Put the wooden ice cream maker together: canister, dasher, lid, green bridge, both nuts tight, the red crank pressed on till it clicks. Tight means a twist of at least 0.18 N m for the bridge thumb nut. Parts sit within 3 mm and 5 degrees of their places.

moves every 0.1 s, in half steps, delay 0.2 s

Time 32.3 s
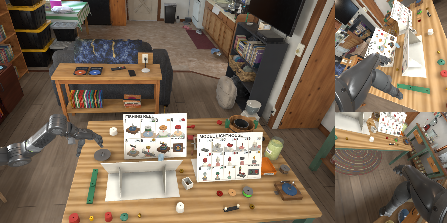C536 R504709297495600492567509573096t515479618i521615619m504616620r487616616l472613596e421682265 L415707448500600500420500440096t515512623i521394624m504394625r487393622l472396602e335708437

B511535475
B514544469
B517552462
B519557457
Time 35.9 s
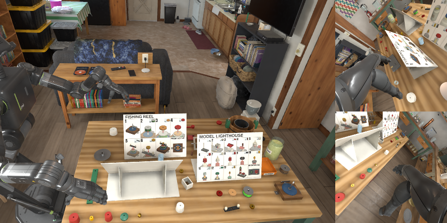C536 R429709384492600496596509528096t515479618i521615619m504616620r487616616l472613596e340682400 L430707559500600500401500490096t515512623i521394624m504394625r487393622l472396602e356708592

B499551495
B500544496
B500537497
B500529497
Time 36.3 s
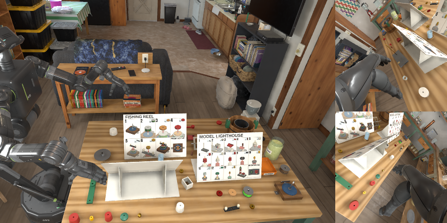C536 R424709407492600495596509526096t515479618i521615619m504616620r487616616l472613596e336682423 L429707581500600500400500492096t515512623i521394624m504394625r487393622l472396602e355708615

B500520498
B500511499
hold
hold
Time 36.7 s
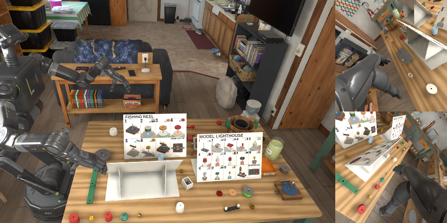C536 R421709418491600495596509525096t515479618i521615619m504616620r487616616l472613596e334682436 L428707593500600500400500492096t515512623i521394624m504394625r487393622l472396602e354708627

hold
hold
hold
hold
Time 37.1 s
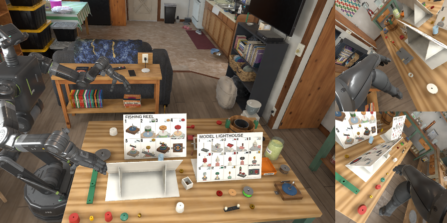C536 R421710418491600496596509525096t515479618i521615619m504616620r487616616l472613596e333682436 L428707593500600500400500493096t515512623i521394624m504394625r487393622l472396602e354708628

hold
hold
hold
hold
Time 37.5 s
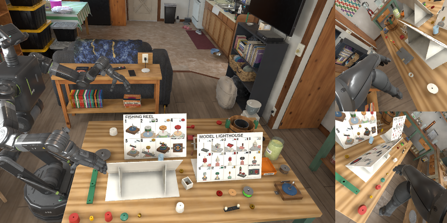C536 R421709419491600496596509525096t515479618i521615619m504616620r487616616l472613596e333682436 L428707594500600500400500492096t515512623i521394624m504394625r487393622l472396602e354708628

hold
hold
Rt500500501i501499501m501499500r500498501
Rt500503502i502496503m501497501r500481503l500491506
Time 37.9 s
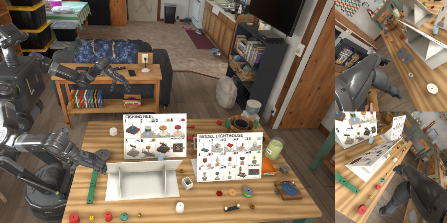C536 R421709418491600496596509525096t515479618i521615619m504616620r487616616l472613596e333682436 L428707593500600500400500493096t515512623i521394624m504394625r487393622l472396602e354708628

Rt500506504i502493504m502494503r501442492l503461511
Rt500508504i502492504m502492504r502430462l506433492
Rt501507504m501494504r502452451l507439461
Rt500504501r502483461l506468457
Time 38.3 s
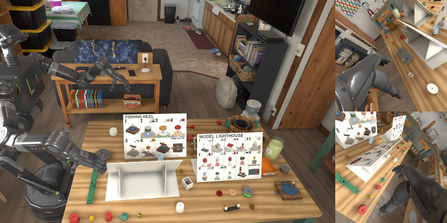C536 R421709419491600496596509525096t515482620i523611621m505613622r488589619l473599604e333682436 L428707593500600500400500492096t515512623i521394624m504394625r487393622l472396602e354708628

Rt500501501
Rl500500493
Rr500500498
R502500501t500510502i500491502m500495500l500501496
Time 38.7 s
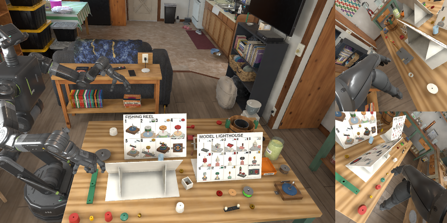C536 R421709419491600496596509525096t515488623i524606624m506607625r490540568l479538564e333682436 L428707593500600500400500492096t515512623i521394624m504394625r487393622l472396602e354708628

R513504498503502502500t500516502i500485502m500489500
R523518493509504505500t500516501i500485501m500489500
R528540489515506507500t500511500i500489500m500489500
R518566485518508509500t500510500i500490500m500488500
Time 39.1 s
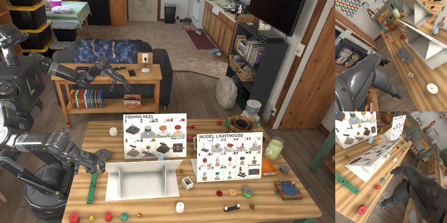C536 R422710418491600496596510525088t515496625i524597626m506601626r490540566l479539560e335681437 L428707593500600500400500492096t515512623i521394624m504394625r487393622l472396602e354708628

R493588489518508509500t500512500i500489500m500488500
R466602494518508509500t500506500i500490500m500488500
R446608500517508506500t500503500i500496500m500495500
R439606508515508502500t500502500i500498500m500495500
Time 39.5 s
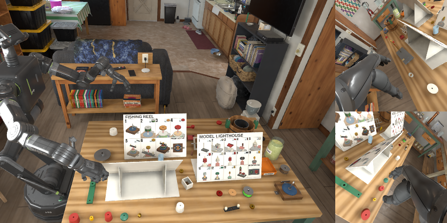C536 R426721416486599508597512522058t515512625i524582626m506586626r490540566l479539559e345680445 L428707593500600500400500492096t515512623i521394624m504394625r487393622l472396602e354708628

R436602520510508499500t500503500m500496500
R440598534507506497500t500503499i500496499m500497499r500500499
R442594549502506497500t500500499i500499500m501499500r500500499e398544464
R447592561499506495500t500501500m501499500r499500500
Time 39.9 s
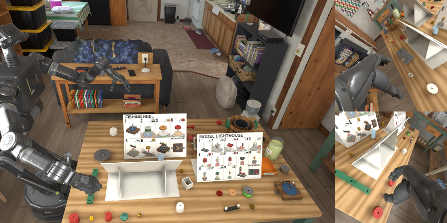C536 R416742417484597518597513518047t515516625i524577626m506578626r490540566l479539559e333693439 L428706593500600500400500493096t515512623i521394624m504394625r487393622l472396602e354708628

R451586573495506490500r500500501
R458580585491504488500t500500501
R467570597486504485500
R476562605482504484500
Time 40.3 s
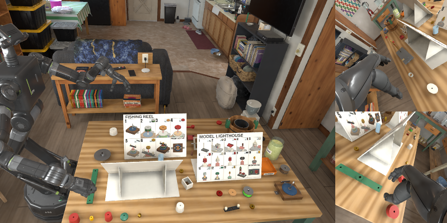C536 R406760428488598518599509514044t515517624i524576626m507576625r490540566l479539559e314700432 L428707593500600500400500492096t515512623i521394624m504394625r487393622l472396602e354708628

R488550609482504484500
R496538603484502483500
R500524582488502486500
R498514553490502489500
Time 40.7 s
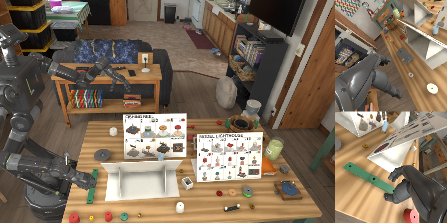C536 R402772446498600507599501511044t515517625i524576626m507576625r490540566l479539559e305700430 L428707593500600500400500492096t515512623i521394624m504394625r487393622l472396602e354708628

R499504525
hold
hold
hold
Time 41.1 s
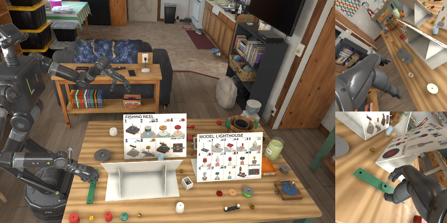C536 R402776457506600501599494510044t515517625i524576626m507576625r490540566l479539559e304706433 L428707593500600500400500492096t515512623i521394624m504394625r487393622l472396602e354708628

hold
R497496501
R495494501
R492492502
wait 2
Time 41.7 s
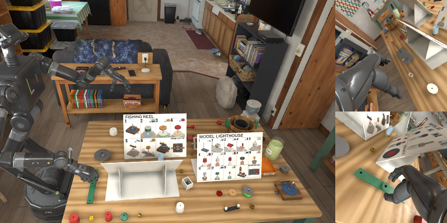C536 R402776457505600501599494510044t515517625i524576626m507576625r490540566l479539559e304706432 L428707593500600500400500493096t515512623i521394624m504394625r487393622l472396602e354708628

R499496502
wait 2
R502502501
R505508503
R511518505
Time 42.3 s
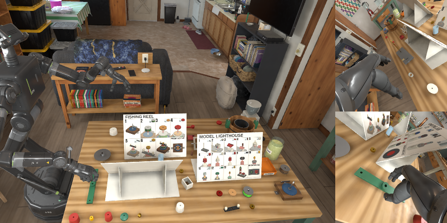C536 R402776457505600501599495510044t515517625i524576626m507576625r490540566l479539559e303705432 L428707593500600500400500492096t515512623i521394624m504394625r487393622l472396602e354708628

R514526504499500502500
R511532505
R505530503
R499524502
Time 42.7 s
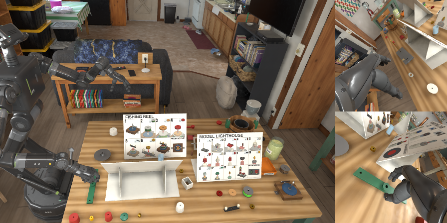C536 R404779458505600501599495510044t515517625i524576626m507576625r490540566l479539559e305709434 L428707593500600500400500492096t515512623i521394624m504394625r487393622l472396602e354708628

R497514501
R497506501
R499502502
R499498502
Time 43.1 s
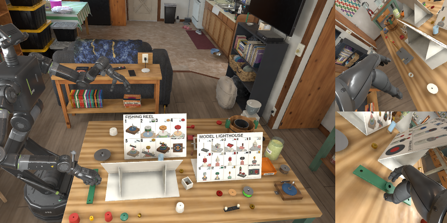C536 R405784458505600501599495510044t515517625i524576626m507576625r490540566l479539559e306712436 L428707593500600500400500492096t515512623i521394624m504394625r487393622l472396602e354708628

hold
hold
Rt500505500i500495500m500496500
Rt500506500i500494500m500495500
Rt500506500i500494500m500495500
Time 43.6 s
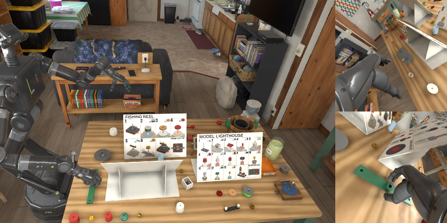C536 R405785458505600500599495510044t515517625i524576626m507576625r490540566l479539559e307712437 L428707593500600500400500492096t515512623i521394624m504394625r487393622l472396602e354708628

Rt500506500i500494500m500495500
Rt500506500i500494500m500495500
Rt500506500i500494500m500495500
Rt500506500i500494500m500495500
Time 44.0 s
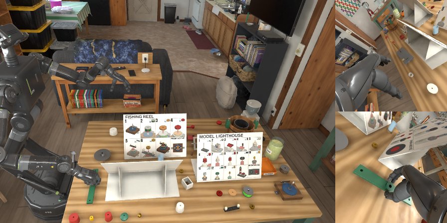C536 R405785458505600500599495510031t515524625i524569626m507570625r490540566l479539559e307712437 L428707593500600500400500492096t515512623i521394624m504394625r487393622l472396602e354708628

Rt500503499i500498499m500499499
Rt500509497i499496498m499496498r500500498l500500499
Rt501516495i499493497m499494497r500500497l500500497
Rt501519494i499491497m499491497r500500497l501500497
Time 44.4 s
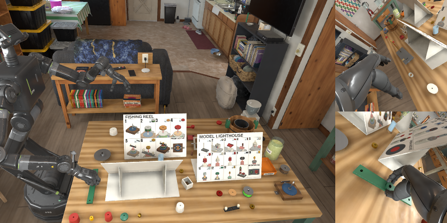C536 R405785458505600500599495510024t515527625i524564626m507567626r490540566l479539559e307712437 L428707593500600500400500492096t515512623i521394624m504394625r487393622l472396602e354708628

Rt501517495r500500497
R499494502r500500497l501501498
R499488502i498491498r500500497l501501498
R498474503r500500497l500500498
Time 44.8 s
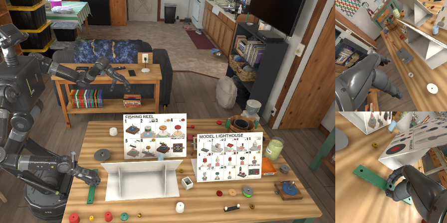C536 R405785458505600500599495510021t515529624i524564625m506566625r490540563l479539556e306712437 L428707593500600500400500492096t515512623i521394624m504394625r487393622l472396602e354708628

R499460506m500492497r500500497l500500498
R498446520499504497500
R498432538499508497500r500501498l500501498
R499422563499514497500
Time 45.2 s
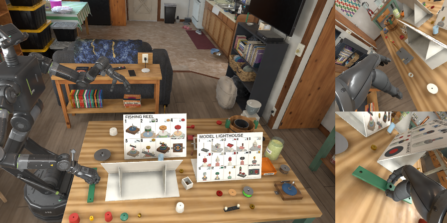C536 R405781458505600500599495510020t515530624i523562625m506566625r490540559l479540553e306711435 L428707593500600500400500492096t515512623i521394624m504394625r487393622l472396602e354708628

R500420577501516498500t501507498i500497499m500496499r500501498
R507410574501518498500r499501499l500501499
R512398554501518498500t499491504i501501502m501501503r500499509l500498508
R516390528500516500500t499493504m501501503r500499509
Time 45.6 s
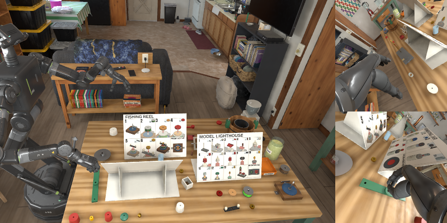C536 R405767470507600500600493501000t516545620i523555623m506557622r490541557l479541552e306711435 L428707593500600500400500492096t515512623i521394624m504394625r487393622l472396602e354708628

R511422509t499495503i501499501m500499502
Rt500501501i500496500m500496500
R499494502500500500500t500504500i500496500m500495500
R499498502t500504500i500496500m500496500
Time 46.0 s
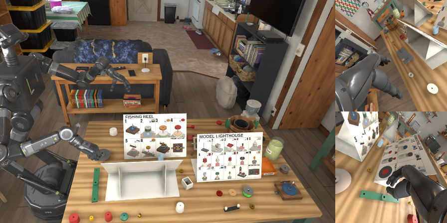C536 R408750475507600499599493492003t515538624i524556625m506557625r490540566l478539560e312710437 L428707593500600500400500492096t515512623i521394624m504394625r487393622l472396602e354708628

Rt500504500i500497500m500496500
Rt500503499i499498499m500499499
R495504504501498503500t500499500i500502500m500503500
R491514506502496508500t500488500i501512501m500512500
